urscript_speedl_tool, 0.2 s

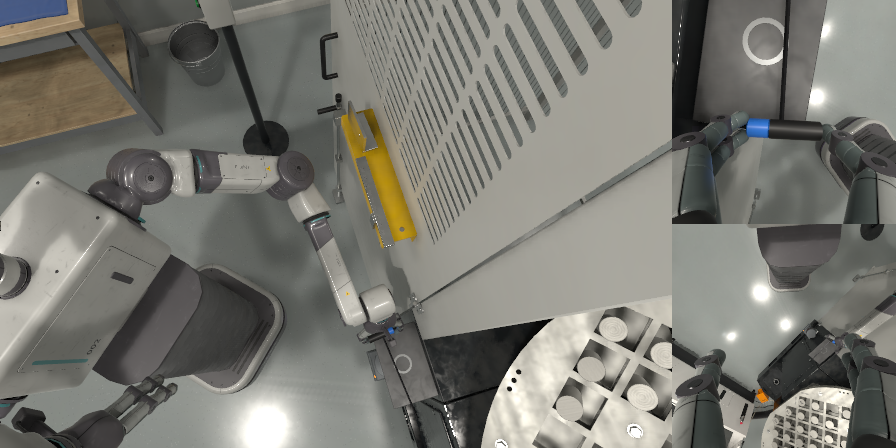R -278 613 -106, 0 100 0, 49 0 87, 126, tips 0 -75 146, 12 74 147, -12 74 147. L 124 1276 56, 11 95 -28, -92 -1 -39, 77, tips 0 48 145, 12 -46 147, -12 -47 146. Camera 1270, -1 96 30, 100 1 0

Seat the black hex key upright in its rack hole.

speedl(in_tool([0.000, 0.000, 0.000, 0.00, 0.00, 0.00]), a=5) # right
rq_move(0) # right
set_thumb([0.000, 0.000, 0.000]) # right
set_index([0.000, 0.000, 0.000]) # right
set_middle([0.000, 0.000, 0.000]) # right
speedl(in_tool([0.000, 0.000, 0.000, 0.00, 0.00, 0.00]), a=5) # left
rq_move(107) # left
set_thumb([0.000, -0.021, 0.003]) # left
set_index([0.000, 0.023, 0.000]) # left
set_middle([0.000, 0.035, 0.000]) # left
